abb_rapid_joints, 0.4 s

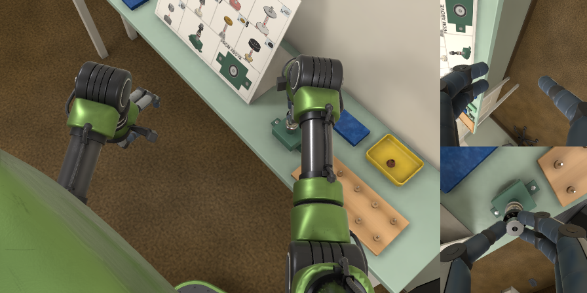R joints -24 17 77 11 -56 163, 579 25 1000, -1 0 -100, -79 -62 1, 12, tips 0 -16 145, 12 13 146, -12 13 146. L joints 12 -20 124 -8 -108 -17, 393 299 1046, 57 7 -82, -82 10 -56, 60, tips 0 39 146, 12 -38 146, -12 -38 146. Torso joints 845. Base. Camera 71 -118 1867, 36 26 -89, 48 -88 -6
T_ROB_R: MoveAbsJ [-24.3,16.6,77.3,11.0,-55.6,163.2], vmax, fine, tool0;
T_ROB_R: g_MoveTo 11.8;
T_ROB_R: Set_thumb [0.0,-15.7,144.7];
T_ROB_R: Set_index [11.5,13.2,146.0];
T_ROB_R: Set_middle [-11.5,13.2,145.6];
T_ROB_L: MoveAbsJ [12.4,-19.9,124.3,-8.4,-108.0,-16.8], vmax, fine, tool0;
T_ROB_L: g_MoveTo 59.9;
T_ROB_L: Set_thumb [0.0,39.1,145.5];
T_ROB_L: Set_index [11.5,-37.9,146.2];
T_ROB_L: Set_middle [-11.5,-37.9,146.2];
Set_torso [845.0];
Set_base [0.0,0.0,0.0];

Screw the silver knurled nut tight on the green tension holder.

T_ROB_R: MoveAbsJ [-20.3,20.8,71.3,33.4,-69.8,120.6], vmax, fine, tool0;
T_ROB_R: g_MoveTo 23.1;
T_ROB_R: Set_thumb [0.0,-22.1,144.9];
T_ROB_R: Set_index [11.5,19.3,146.1];
T_ROB_R: Set_middle [-11.5,19.6,145.7];
T_ROB_L: MoveAbsJ [12.4,-19.9,124.2,-8.4,-108.0,-16.8], vmax, fine, tool0;
T_ROB_L: g_MoveTo 60.2;
T_ROB_L: Set_thumb [0.0,39.6,145.5];
T_ROB_L: Set_index [11.5,-38.9,146.6];
T_ROB_L: Set_middle [-11.5,-38.9,146.6];
Set_base [0.1,0.0,0.0];
